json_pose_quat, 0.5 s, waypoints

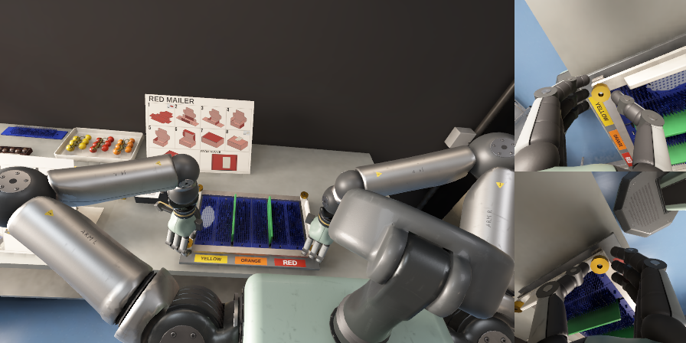R 398 -85 54, 3 -1 -100, -88 47 -3, 33, tips 0 -26 145, 23 24 146, 0 25 147, -23 24 147. L 395 308 53, 1 1 -100, 89 -46 0, 33, tips 0 26 145, 23 -24 147, 0 -25 147, -23 -24 147. Base. Camera -81 181 806, 73 -8 -68, 0 -99 11
{"right": {"position": [0.398, -0.085, 0.054], "rotation": [0.009, -0.517, 0.856, -0.011], "gripper": 0.033, "thumb": [0.000, -0.026, 0.145], "index": [0.023, 0.024, 0.146], "middle": [0.000, 0.025, 0.147], "ring": [-0.023, 0.024, 0.147]}, "left": {"position": [0.395, 0.308, 0.053], "rotation": [0.001, -0.855, -0.519, -0.006], "gripper": 0.033, "thumb": [0.000, 0.026, 0.145], "index": [0.023, -0.024, 0.147], "middle": [0.000, -0.025, 0.147], "ring": [-0.023, -0.024, 0.147]}, "base": [0.000, 0.000, 0.000]}

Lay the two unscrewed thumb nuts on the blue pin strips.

{"right": {"position": [0.399, -0.084, 0.053], "rotation": [0.011, -0.002, 1.000, -0.006]}, "left": {"position": [0.396, 0.310, 0.053], "rotation": [0.001, -1.000, -0.006, -0.006], "gripper": 0.032, "middle": [0.000, -0.024, 0.147]}}
